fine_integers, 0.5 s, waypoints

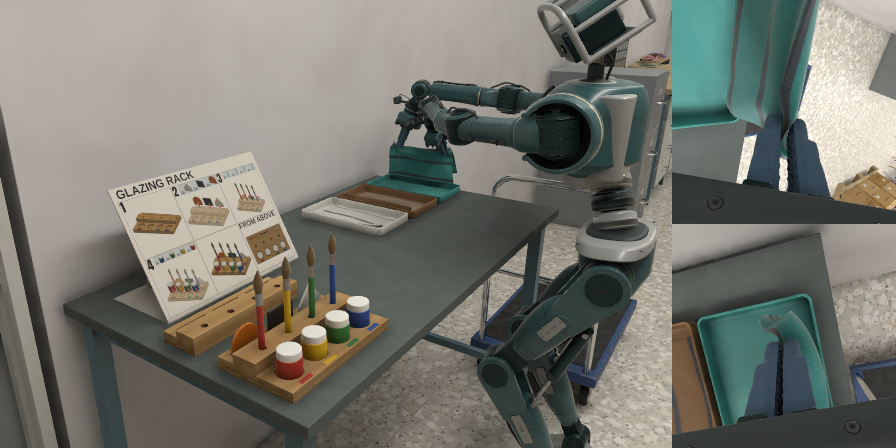R 702 -277 151, 33 5 -94, -4 -100 -7, 2. L 527 -261 152, 1 -62 -79, -3 -79 61, 8. Base. Camera -254 1583 614, 52 -78 -35, -83 -55 -1
70192,-27711,15080,-30354,855,-5142,223,52748,-26092,15185,24788,-377,275,762,0,0,0

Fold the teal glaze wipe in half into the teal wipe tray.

70562,-27554,12940,-30641,842,-6023,0,53198,-25770,12866,24792,-382,264,421,4,0,-5
